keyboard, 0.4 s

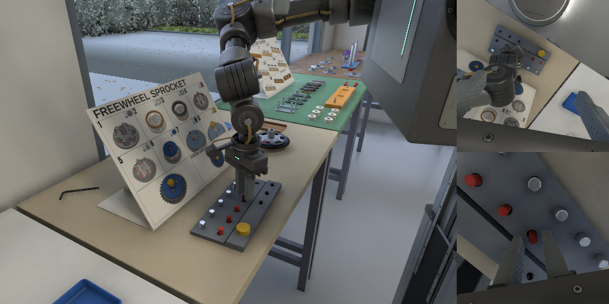R 41 444 646, 0 100 0, -58 0 82, 23. L 90 13 565, 0 100 0, -19 0 -98, 110. Base. Camera 1358, 0 45 89, 100 0 0

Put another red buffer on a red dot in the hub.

R> a1 f1 x23
